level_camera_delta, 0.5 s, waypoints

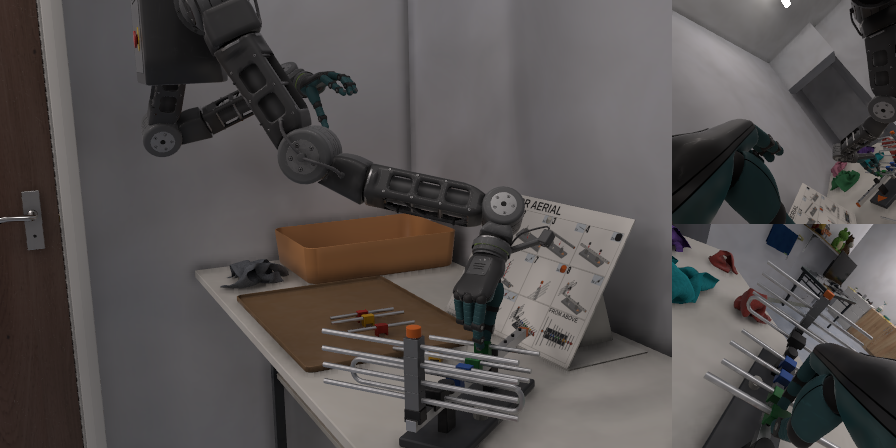R 222 464 1296, -2 100 -2, -57 -3 -82, 3, tips 14 33 124, 16 58 125, 7 45 62, -10 43 56. L -8 120 1973, 42 71 -56, -42 70 57, 96, tips 15 12 123, 21 -106 124, 4 -106 125, -13 -107 122. Base. Camera 579, -1 20 98, 100 4 0

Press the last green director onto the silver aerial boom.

R499516499500502501497t503520493i503481492m500500500r500500500 L500500500 B500500500
